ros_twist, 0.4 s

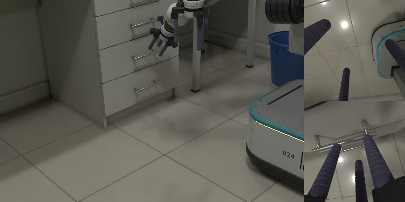R 790 164 79, 61 0 -79, 40 -87 31, 52. L 369 357 261, 0 0 -100, 0 -100 0, 116. Camera -686 1483 789, 68 -58 -45, -67 -74 -4

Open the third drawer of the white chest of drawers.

right_twist: {linear: {x: 0.057, y: -0.002, z: -0.072}, angular: {x: 0.00, y: 0.00, z: 0.00}}
right_gripper: {position: 0.052}
left_twist: {linear: {x: 0.000, y: 0.000, z: 0.000}, angular: {x: 0.00, y: 0.00, z: 0.00}}
left_gripper: {position: 0.116}
